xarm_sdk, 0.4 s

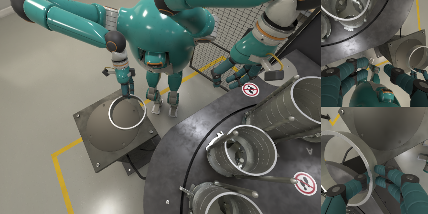R 405 -46 268, 36 7 -93, -91 -20 -36, 0, tips 0 -9 145, 12 7 146, -12 8 146. L 416 300 493, 11 -17 -98, 40 -90 20, 26, tips 0 25 145, 12 -19 146, -12 -19 146. Camera 668 199 853, -37 -15 -92, -23 97 -6
right.set_servo_cartesian([404.6, -46.2, 268.0, -158.7, -0.3, -77.6])
right.set_gripper_position(0)
right.move_thumb(0.0, -9.5, 144.7)
right.move_index(11.5, 7.1, 146.0)
right.move_middle(-11.5, 7.5, 145.8)
left.set_servo_cartesian([415.6, 300.4, 492.9, 168.3, -1.8, 24.3])
left.set_gripper_position(177)
left.move_thumb(0.0, 24.8, 144.9)
left.move_index(11.5, -18.5, 146.0)
left.move_middle(-11.5, -18.5, 146.0)

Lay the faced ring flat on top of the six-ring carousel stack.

right.set_servo_cartesian([418.7, -2.7, 317.4, -158.5, 0.2, -59.9])
right.move_thumb(0.0, 13.7, 130.9)
right.move_index(11.5, -11.8, 136.1)
right.move_middle(-11.5, -10.6, 137.1)
left.set_servo_cartesian([428.3, 282.8, 487.4, 163.7, -1.4, 34.2])
left.set_gripper_position(183)
left.move_thumb(0.0, 22.8, 146.0)
left.move_index(11.5, -22.1, 146.8)
left.move_middle(-11.5, -22.1, 146.8)
